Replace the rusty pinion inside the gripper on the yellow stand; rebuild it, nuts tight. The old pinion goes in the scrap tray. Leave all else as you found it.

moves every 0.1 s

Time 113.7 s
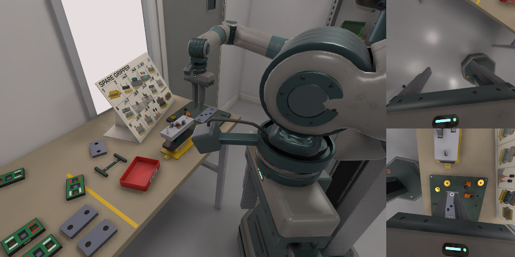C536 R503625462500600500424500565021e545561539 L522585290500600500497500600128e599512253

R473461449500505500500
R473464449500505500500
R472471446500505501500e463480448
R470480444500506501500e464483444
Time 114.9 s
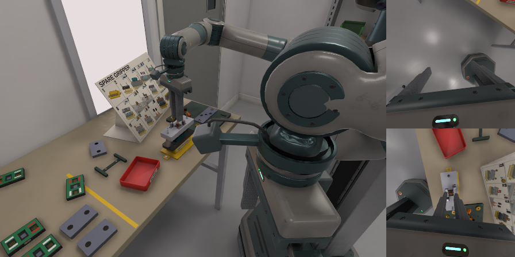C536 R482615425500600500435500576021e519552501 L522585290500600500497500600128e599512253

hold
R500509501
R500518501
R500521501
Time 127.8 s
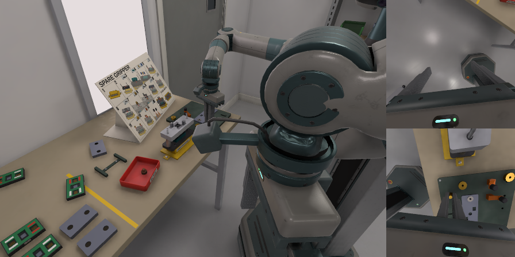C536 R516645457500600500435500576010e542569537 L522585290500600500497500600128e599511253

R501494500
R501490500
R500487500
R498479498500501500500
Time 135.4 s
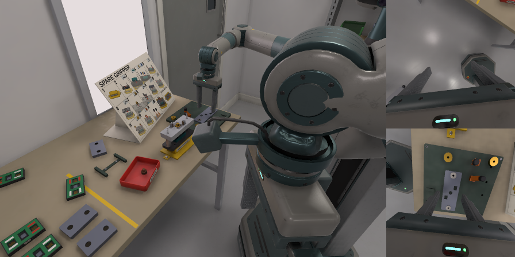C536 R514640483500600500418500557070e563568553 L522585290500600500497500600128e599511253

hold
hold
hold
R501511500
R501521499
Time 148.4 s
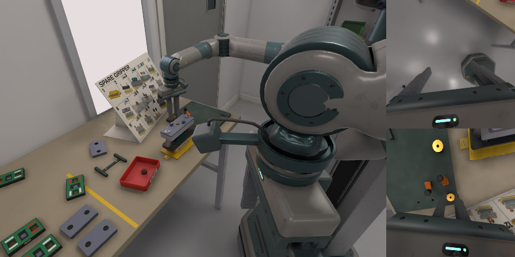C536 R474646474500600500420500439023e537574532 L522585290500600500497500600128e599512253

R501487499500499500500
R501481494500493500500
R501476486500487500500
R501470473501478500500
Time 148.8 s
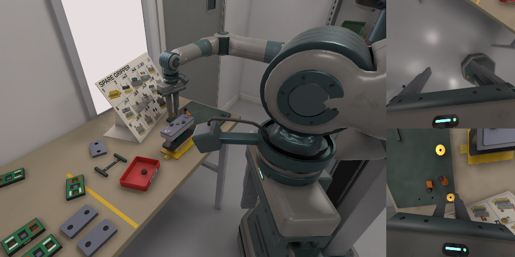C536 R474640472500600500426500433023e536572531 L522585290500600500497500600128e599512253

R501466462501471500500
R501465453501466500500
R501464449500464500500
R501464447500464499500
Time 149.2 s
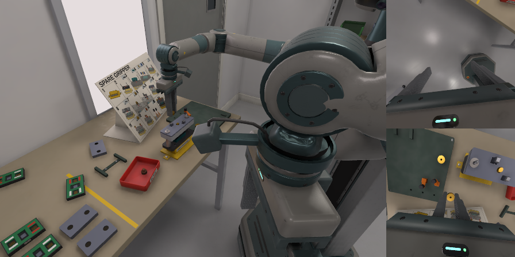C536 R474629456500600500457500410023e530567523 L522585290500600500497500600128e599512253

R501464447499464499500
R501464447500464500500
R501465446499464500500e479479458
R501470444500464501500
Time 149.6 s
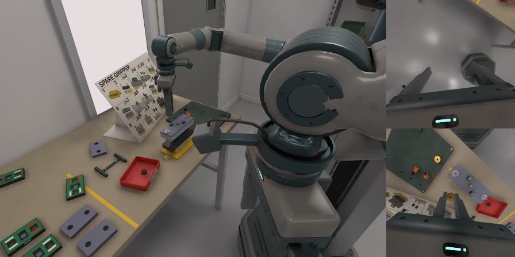C536 R474618439500600500497500400023e522561510 L522585290500600500497500600128e599512253

R502477442500465500500
R502483442500465500500
R502487446499465500500
R501490455499469500500
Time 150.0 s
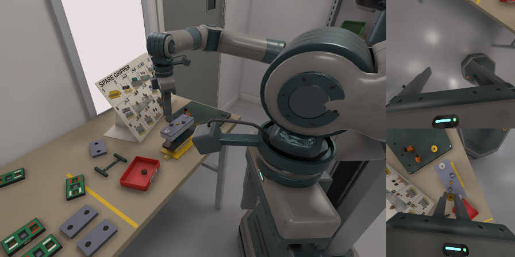C536 R474612420501600500536500407023e516557494 L522585290500600500497500600128e599512253

R501492466499475501500
R501495480500485501500
hold
hold
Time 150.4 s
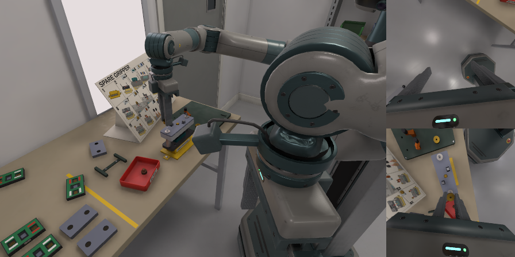C536 R474611412500600500552500415023e514556487 L522585290500600500497500600128e599512253

hold
hold
R502503502
R502508502
R502512502
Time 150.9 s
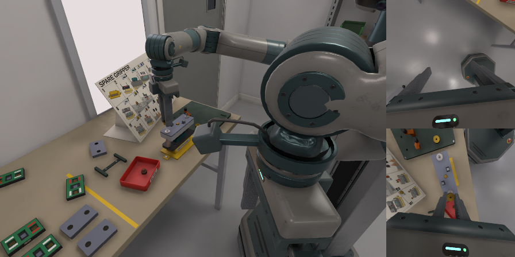C536 R474612413500600500552501415023e514557487 L522585290500600500497500600128e599512253

R501513502
R501513501
R501512501
R501511501
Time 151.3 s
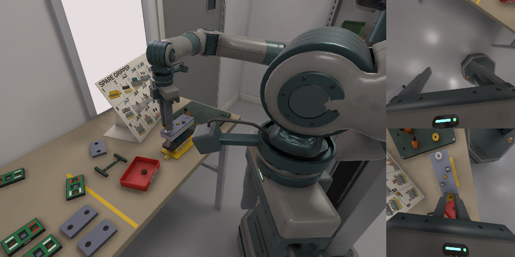C536 R474617413500600500552500415023e513559488 L522585290500600500497500600128e599512253

R501508501
R501506501
hold
hold
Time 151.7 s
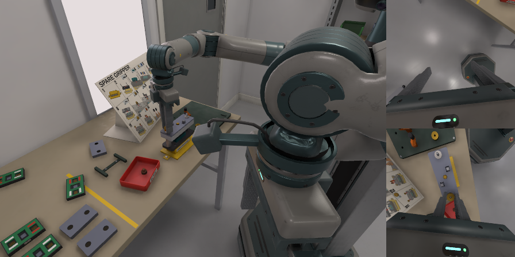C536 R474619413500600500552500415023e513561488 L522585290500600500497500600128e599512253

hold
R502500501500522500500
R502500501500544500500
R502500501500562500500
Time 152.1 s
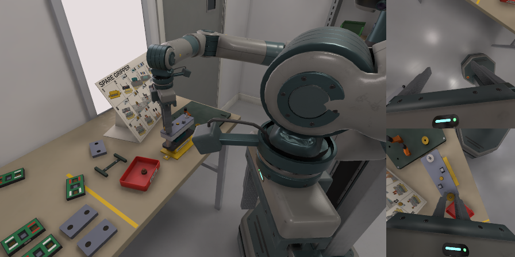C536 R474619413500600500526500403023e513561488 L522585290500600500497500600128e599512253

R502500501500568500500
R502500501500570500500e500494498
R502500502500570500500
R502500502500571500500
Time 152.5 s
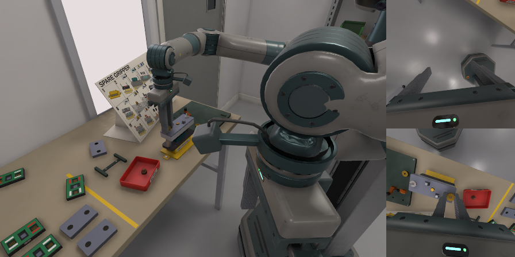C536 R474619413500600500450500413023e513559488 L522585290500600500497500600128e599512253

R502500502500571500500
R502500502500571500500
R502500502500571500500
R502500502500571500500
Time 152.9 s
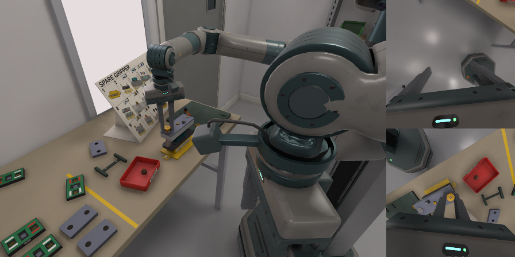C536 R474619413500600500403500476023e514558488 L522585290500600500497500600128e599512253

R502500502500571500500e500495498
R502500502500571500500
R502500502500571500500
R503500502500571500500
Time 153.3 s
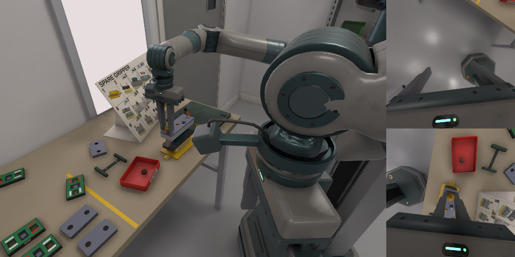C536 R474619413500600500416500554023e514556488 L522585290500600500497500600128e599512253

R503500502500570500500e501493499
R503500502500570500500
R503500502500571499500
R503500502500571499500
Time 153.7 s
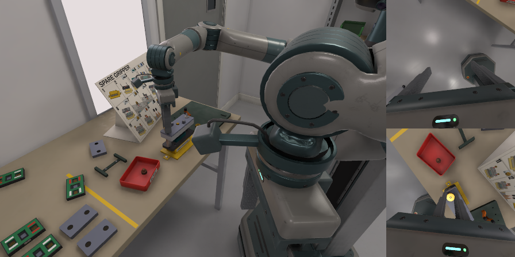C536 R474619413500600500480500598023e514553488 L522585290500600500497500600128e599512253

R503500502500571499500
R503500502500571500500
R503500502500571500500e501491497
R503500502500571500500
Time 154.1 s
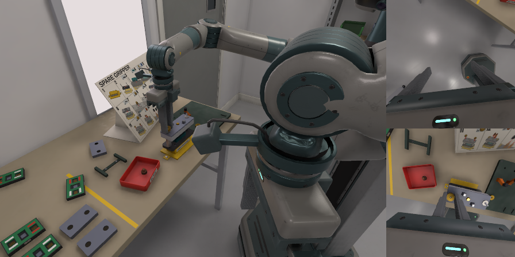C536 R474619413500600500557500582023e515551488 L522585290500600500497500600128e599512253

R503500501500571500500
R503500501500571500500
R503500501500568500500
R502500501499558500500
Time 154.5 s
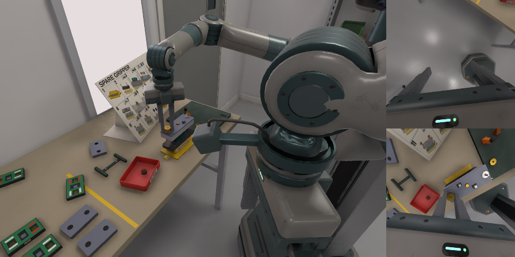C536 R474619413500600500598500517023e515547487 L522585290500600500497500600128e599512253

R502500501499545500500
R502500501500530500500
R502500501500518500514
R502500501500510500511
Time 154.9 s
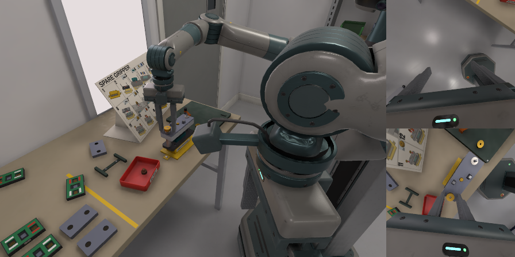C536 R474620413500600501599500483034e516546487 L522585290500600500497500600128e599512253

hold
hold
R501499501499496500500
R501499501499478500500
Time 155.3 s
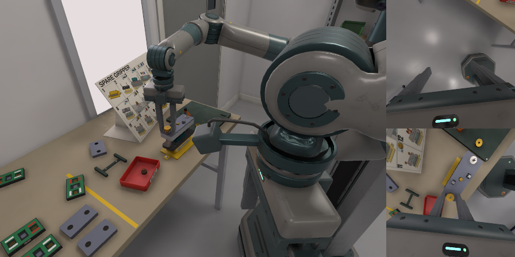C536 R474619413500600500599500483034e516546487 L522585290500600500497500600128e599512253

R501499501500457500500
R501500501500441500500
R501500501500434500500e498508499
R501500501500431500500
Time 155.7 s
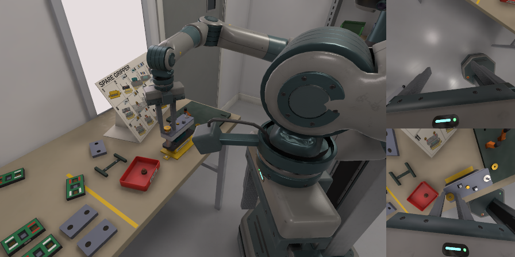C536 R474620413500600500589500545034e515549487 L522585290500600500497500600128e599512253

R501499501500431500500
R501498501500431500500
R501499501500431500500
R501499502500431500500
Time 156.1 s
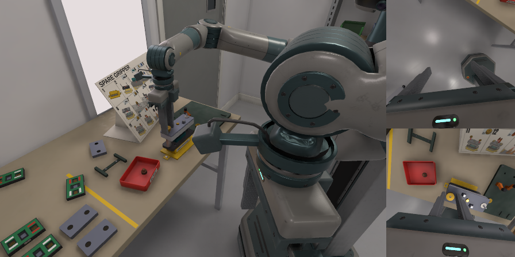C536 R474620413500600500530499595034e515551488 L522585290500600500497500600128e599512253

R501499501500431500500
R501499501500431500500
R501499501499431500500
R501500501499431500500e499507501
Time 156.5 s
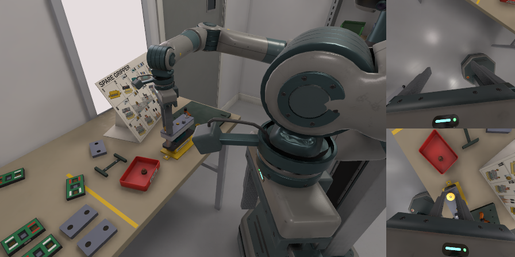C536 R474620413500600500454500589034e514554488 L522585290500600500497500600128e599512253

R501499501500431500500
R501499501500431500500
R501499500500431500500
R501500501500431500500
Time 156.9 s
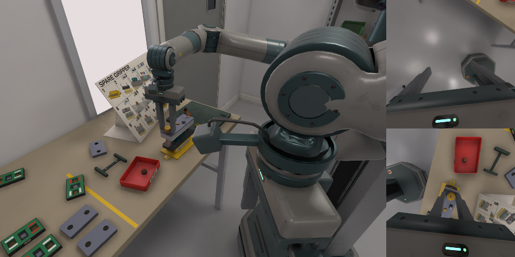C536 R474620413500600500404500529034e514556488 L522585290500600500497500600128e599512253

R501500501500431500500
R501499501500431500500
R501499501500431500500
R501499501500431500500
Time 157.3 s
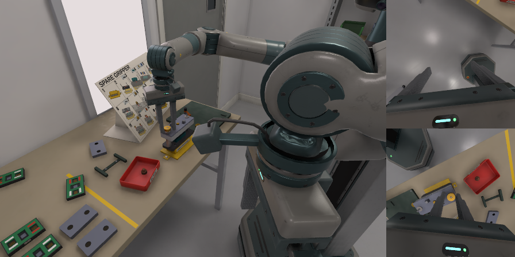C536 R474619413500600500412500453034e514558488 L522585290500600500497500600128e599512253

R501499501500431500500e499504498
R501499501500431500500
R501499501500431500500
R501499501500431500500
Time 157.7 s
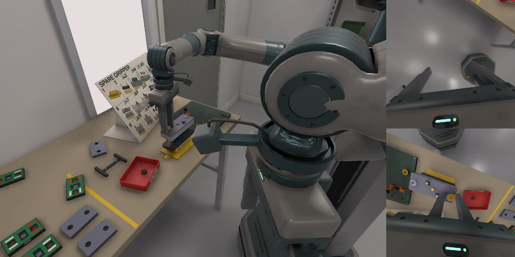C536 R474620413500600500471500404034e514560488 L522585290500600500497500600128e599512253

R501499501500431500500
R501499501500431500500
R501499501500434500500
R501500501500452500500
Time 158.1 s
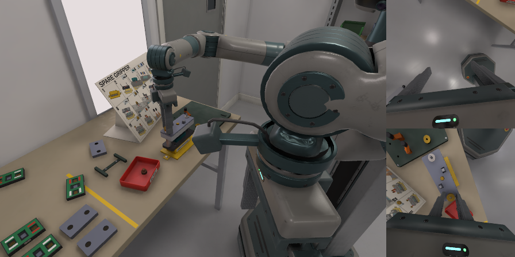C536 R474619413500600500546500411034e513561488 L522585290500600500497500600128e599512253

hold
hold
hold
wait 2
R501499501500500500466
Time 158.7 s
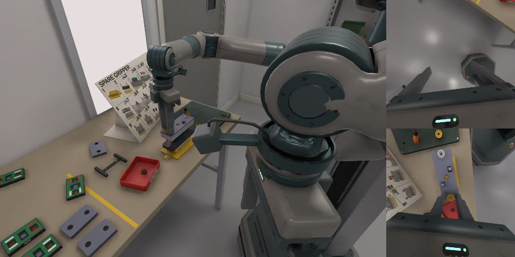C536 R474620413500600500558500419034e513562488 L522585290500600500497500600128e599512253

hold
hold
hold
R501499501500512500500
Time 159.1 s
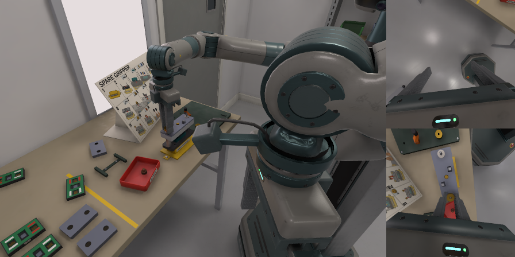C536 R474620413500600500558500419023e513562488 L522585290500600500497500600128e599512253

R501499501500534500500e500496499
R501499501500554500500
R501499501500566500500
R501499501500570500500
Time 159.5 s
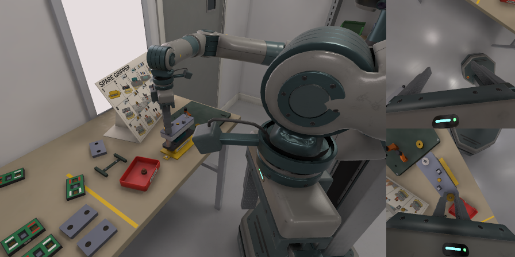C536 R474620413500600500514500401023e513561488 L523585290500600500497500600128e599512253

R501499501500571500500
R501499502500571500500
R501499502500571500500e500494498
R501499502500572500500
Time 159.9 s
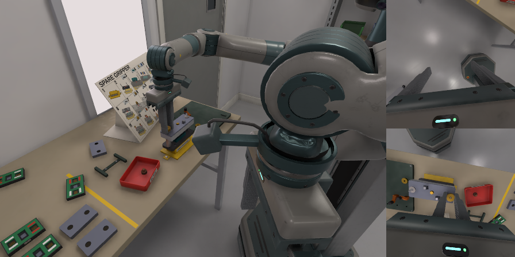C536 R474620412500600500438500422023e513559488 L522585290500600500497500600128e599512253

R501499502500572500500
R502499502500572500500
R502499503500571500500
R502499503500571500500
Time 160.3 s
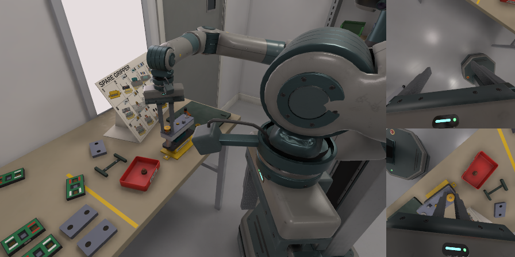C536 R474620412500600500400500492023e514557488 L522585290500600500497500600128e599512253

R502499503500571500500
R502499503500572500500e500493497
R503499503500572500500
R503499502500572500500
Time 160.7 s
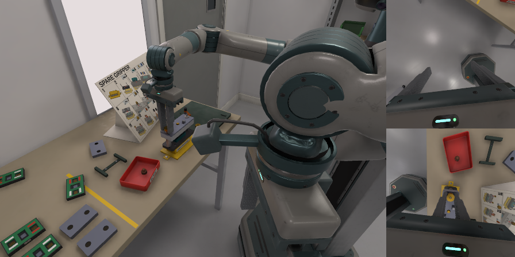C536 R473620412500600500426500568023e514555488 L522585290500600500497500600128e599512253

R503499502500571500500
R503499502500571499500
R503499502500571499500e501491497
R503499502500572499500
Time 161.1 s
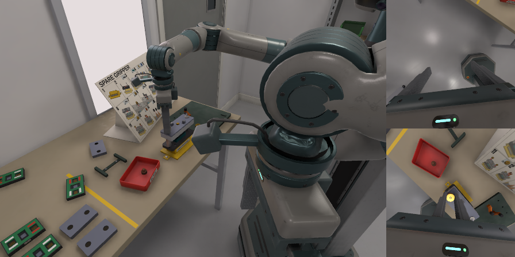C536 R473620413500600500499500600023e514553488 L522585290500600500497500600128e599512253

R503499502500572500500
R503499502500572500500
R503499501500571500500
R503499501500571500500
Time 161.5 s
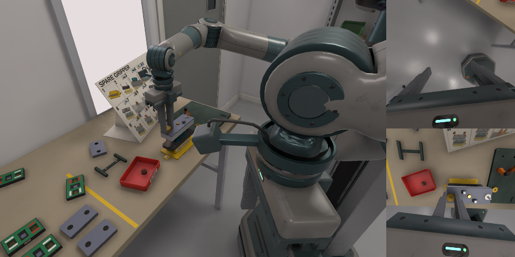C536 R474620413500600500565500576023e515550488 L522585290500600500497500600128e599512253

R503499501500571500500
R503499501500565500500
R502499501500552500500
R502499501500537500500
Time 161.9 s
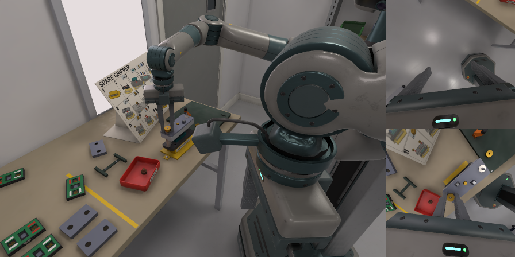C536 R474620413500600500600500502023e515547487 L522585290500600500497500600128e599512253

R502499501500523500500
R502499501500513500515
R502499501500506500511
hold
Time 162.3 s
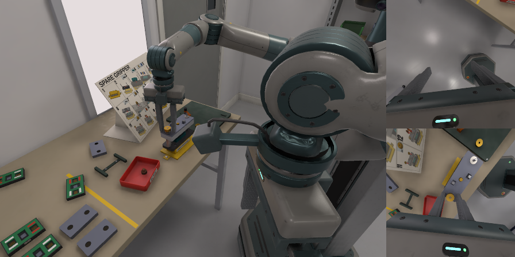C536 R474620413500600500598500481034e516547487 L523585290500600500497500600128e599512253

R501499501500501500500
R500499501500489500500
R501499501500467500500
R501499501500448500500e498506499
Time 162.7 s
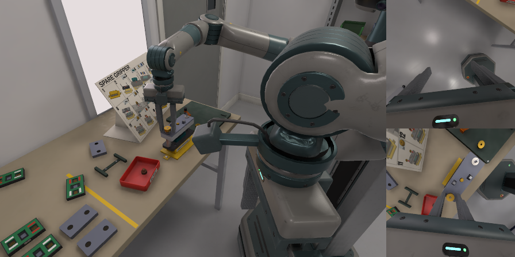C536 R474620413500600500599500486034e515547487 L522585290500600500497500600128e599512253

R501499501500436500500
R501499501500432500500
R501499501500431500500
R501499501500431500500
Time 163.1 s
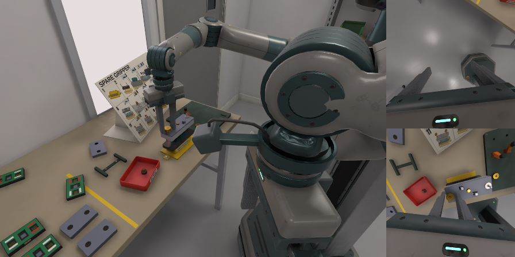C536 R474620413500600500579500562034e515550488 L522585290500600500497500600128e599512253

R501499501500431500500
R501499501500431500500
R501499501499431500500
R501500501500431500500
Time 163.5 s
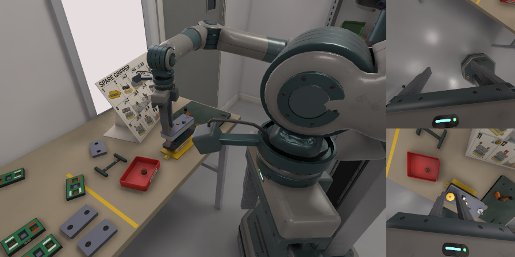C536 R474620413500600500511500599034e514553488 L522585290500600500497500600128e599512253

R501500501500431500500
R501499501500431500500e499506499
R501499500500431500500
R501499501500431500500
